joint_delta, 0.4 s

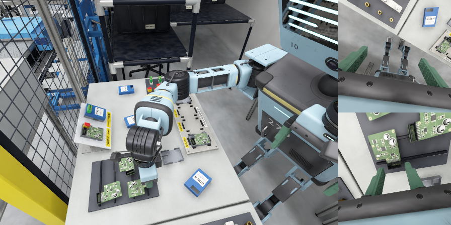R joints 114 23 -79 71 -97 97 -119, 615 -146 51, 0 0 -100, -24 -97 0, 43. L joints 143 27 -69 111 123 -110 94, 354 93 297, 0 0 -100, 0 -100 0, 110. Torso joints 379. Base. Camera 699 112 624, -37 -61 -70, -87 49 3

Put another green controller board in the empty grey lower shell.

R496498497496495495500500 B500500500
